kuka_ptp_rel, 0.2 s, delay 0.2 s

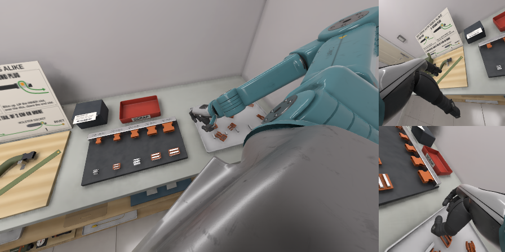R joints 25 100 -59 143 17 -50 89, 324 -367 60, 0 0 -100, 99 -14 0, 19, tips 16 23 106, 17 70 107, 6 43 75. L joints 52 36 -24 129 41 -115 44, 462 227 226, 0 0 -100, -100 0 0, 96, tips 15 12 123, 21 -106 124, 4 -106 125. Torso joints 329. Base. Head -49 52. Camera 110 -57 528, 41 -47 -78, -75 -66 0

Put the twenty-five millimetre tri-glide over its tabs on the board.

R: PTP_REL {A1 1.37, A2 4.93, A3 -4.56, A4 -2.05, A5 -1.85, A6 2.91, A7 7.72}
R: GRIP(19.3)
